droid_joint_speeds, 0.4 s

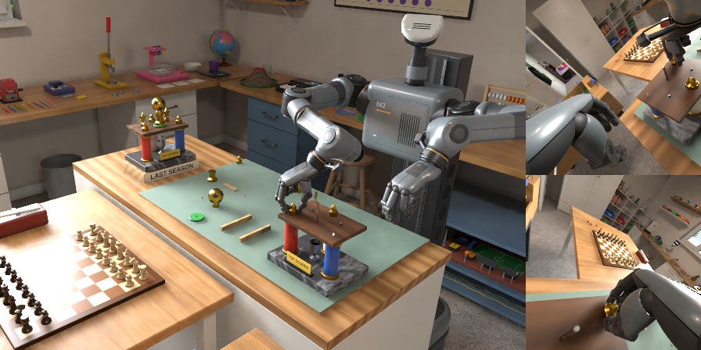R joints 89 25 -80 82 58 -100 116, 642 23 173, 2 -1 -100, 74 -67 2, 16, tips 16 28 123, 25 64 124, 6 58 124, -13 42 57. L joints 76 99 -70 119 89 -52 28, 579 312 252, 0 0 -100, -97 26 0, 35, tips 17 -21 123, 26 -72 124, 6 -72 124, -13 -40 66. Torso joints 567. Base. Camera 1521 832 799, -63 -66 -40, -73 68 2

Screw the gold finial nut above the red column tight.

[0.43, -0.68, -0.40, -1.27, 0.97, -0.35, 0.92, 0.98, -0.004, -0.017, 0.007, 0.002, 0.009, 0.002, 0.000, 0.008, 0.004, 0.000, 0.004, -0.002, 0.00, -0.01, 0.03, 0.00, 0.01, -0.02, 0.00, 0.64, 0.000, 0.000, 0.000, 0.000, 0.000, 0.000, 0.000, 0.000, 0.000, 0.000, 0.000, 0.000, -0.007, 0.000, 0.000, 0.000]
